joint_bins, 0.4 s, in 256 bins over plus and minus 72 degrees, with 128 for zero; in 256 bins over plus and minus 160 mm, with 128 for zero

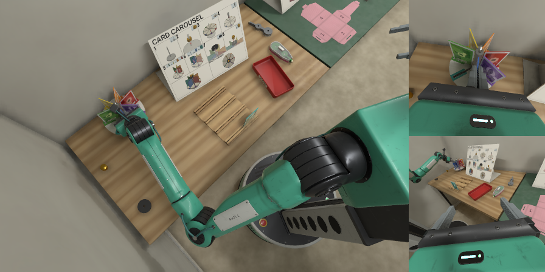R joints -14 39 35 125 -69 85 -48, 400 -342 1037, 34 87 -35, 92 -39 -5, 110. L joints -14 44 31 101 -142 56 10, 515 702 891, 71 30 -64, 40 -92 0, 2. Torso joints 655. Base. Camera 45 525 1767, 31 -10 -95, -32 -95 0

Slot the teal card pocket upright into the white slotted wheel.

128 128 128 128 128 128 128 255 128 128 128 128 128 128 128 40 128 128 128 128
